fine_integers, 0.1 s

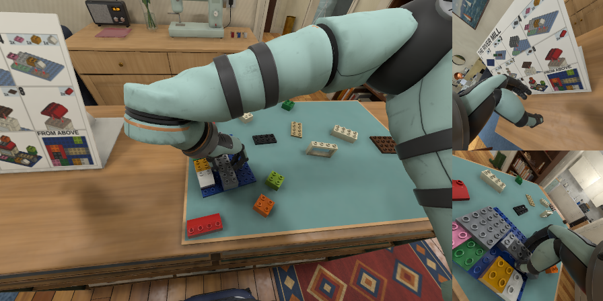R 455 -54 42, 0 0 -100, 20 -98 0, 27, tips 14 19 104, 17 59 105, 3 59 105. L 437 321 151, 0 0 -100, -77 -64 0, 44, tips 12 -11 104, 18 -67 105, 3 -67 105. Base. Head -9 32. Camera 250 -12 347, 63 -13 -77, -14 -99 5
45532,-5365,4198,-31242,-3163,-31,2692,1365,1942,10444,1730,5888,10501,327,5900,10540,43709,32125,15119,28416,-13329,12,4415,1206,-1055,10447,1810,-6746,10537,310,-6714,10508,0,0,0,-1490,5511

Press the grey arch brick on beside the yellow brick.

45594,-5563,4158,-31242,-3165,-34,1198,1370,3142,10146,1786,5210,10390,352,5448,10414,43712,32144,15113,28429,-13335,17,4422,1213,-1063,10449,1807,-6762,10537,313,-6721,10503,4,3,0,-1487,5507
